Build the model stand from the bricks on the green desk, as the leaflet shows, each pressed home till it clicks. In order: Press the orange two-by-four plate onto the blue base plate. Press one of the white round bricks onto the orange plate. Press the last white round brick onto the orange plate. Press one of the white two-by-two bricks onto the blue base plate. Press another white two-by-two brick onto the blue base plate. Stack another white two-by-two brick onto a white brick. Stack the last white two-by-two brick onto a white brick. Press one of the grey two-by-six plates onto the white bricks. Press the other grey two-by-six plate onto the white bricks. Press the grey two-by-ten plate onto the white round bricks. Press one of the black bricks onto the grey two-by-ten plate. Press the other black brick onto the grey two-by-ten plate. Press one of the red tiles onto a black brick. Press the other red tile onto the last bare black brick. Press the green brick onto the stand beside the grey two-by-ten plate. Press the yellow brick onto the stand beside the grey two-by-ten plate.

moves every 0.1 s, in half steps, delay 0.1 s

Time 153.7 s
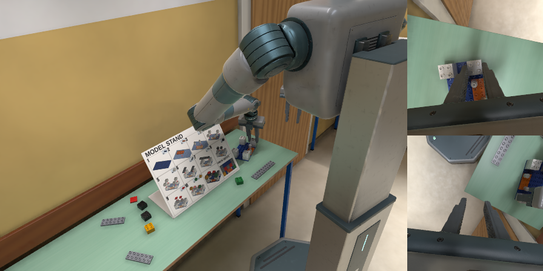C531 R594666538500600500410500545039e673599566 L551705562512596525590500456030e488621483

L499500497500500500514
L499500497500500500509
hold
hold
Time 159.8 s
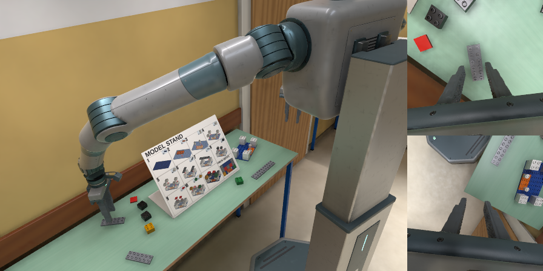C531 R593666538500600500410500545039e674599567 L386706443500600500507500400045e432577404

L503512497
L504528495500498500500
L504540495
L503542495
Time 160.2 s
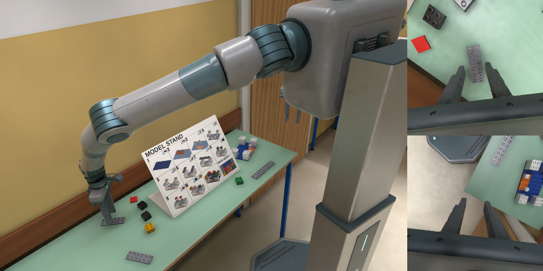C531 R593666538500600500410500545039e673599567 L386709442501600500507500400045e432579405

L502532496
L502520496
hold
hold
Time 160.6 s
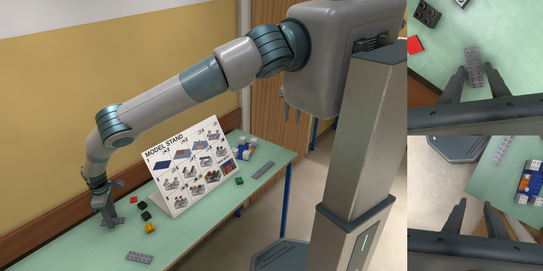C531 R593666538500600500410500545039e673599567 L386715442501600500507500400045e434585408

L503498499500500500460
L503498499500500500460
L503498499500500500463
hold
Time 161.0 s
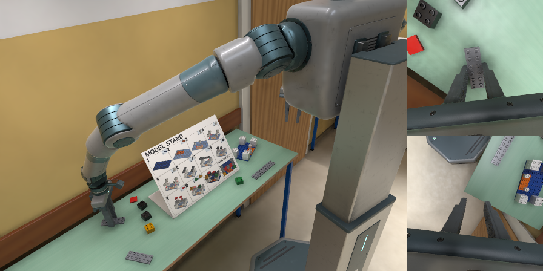C531 R593666538500600500410500545039e673599567 L386715442501600500507500400030e434585409

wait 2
L505464498
L508428497
L511388501500502500500
L516372503
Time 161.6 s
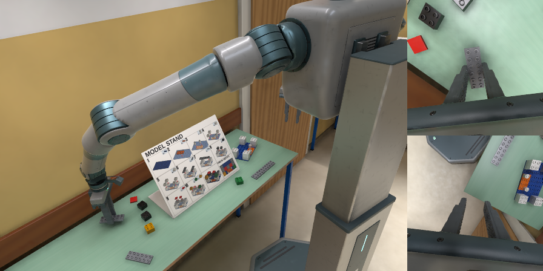C531 R593666538500600500410500544039e673599567 L387708442500600500507500400030e433581405

L526364505500504500500
L534364507500504500500
L549368509501506498500
L559372510501508498500
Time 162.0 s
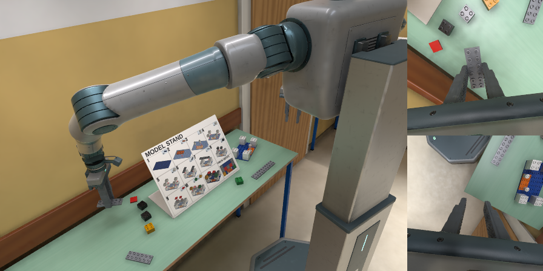C531 R593666538500600500410500545039e674599567 L391685443499600500505500400030e432565392

L573380509501510498500
L582386514501510498500
L595396519499512497500
L604404524499512497500
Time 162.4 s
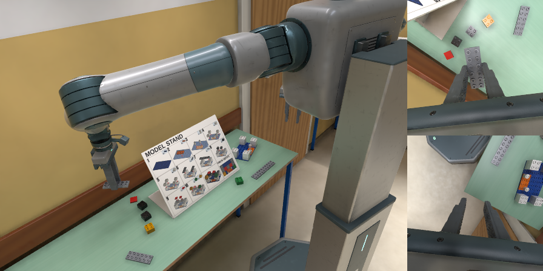C531 R593666538500600500410500545039e673599567 L403665444499600501500501400030e435554379

L613418528499512497500
L618428530501512498500
L625438534501512498500
L631446536498514499500
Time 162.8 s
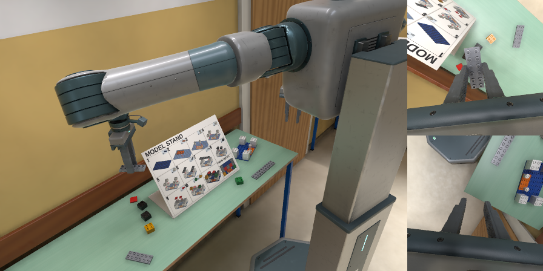C531 R593666538500600500410500545039e673599567 L422651449500600501492501400030e438550373

L631454541499514497500
L628464546499514497500
L628474548501512498500
L632482552501512498500e469522572
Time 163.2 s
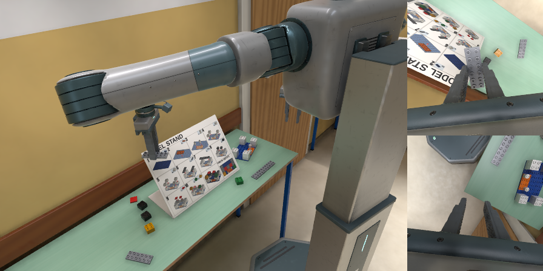C531 R593666538500600500410500545039e673599567 L444644456500600500485500401030e437550374

L631488554501512498500e467522590
L628492561500512500500e462526615
L620498569498512499500e464536635
L614502577498512499500
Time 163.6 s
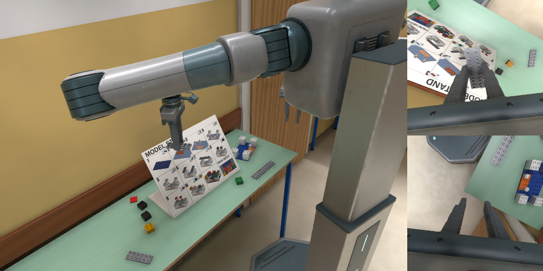C531 R593666538500600500410500545039e673599567 L466642466499600500478500403030e432554388

L608506585501512498500
L605510588501512498500
L603514592501514498500
L602518594500514500500
